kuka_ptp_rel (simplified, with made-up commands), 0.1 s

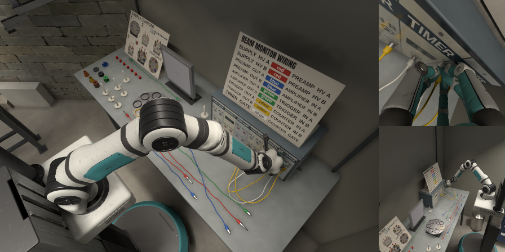R joints 33 51 94 -73 -17 150, 702 -330 155, 67 -10 -74, -23 -97 -8, 8, tips 0 -12 144, 8 -3 142, 3 7 142, -6 16 145, -12 -8 145. Torso joints 844. Base. Camera 186 -435 1064, 34 46 -82, 74 -67 -7

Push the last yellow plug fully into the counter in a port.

GRIP(0.0)
